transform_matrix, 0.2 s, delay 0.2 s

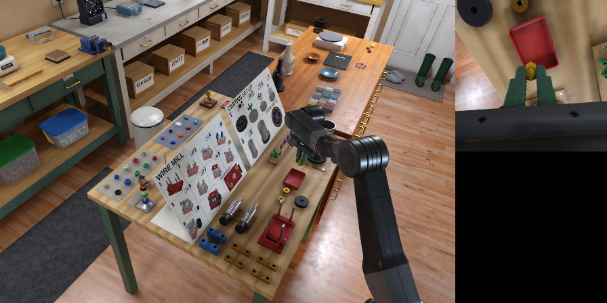R 667 -305 125, -1 -1 -100, 100 8 -1, 12. Base. Camera 98 585 1064, 56 -49 -67, -62 -78 5
matrix: -0.084 0.996 -0.005 0.667 0.996 0.084 -0.009 -0.305 -0.008 -0.006 -1.000 0.125; gripper: 0.012
base: 0.000 0.000 0.000

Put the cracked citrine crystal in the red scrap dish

matrix: -0.084 0.996 0.005 0.674 0.996 0.084 0.000 -0.310 -0.001 0.005 -1.000 0.083; gripper: 0.000
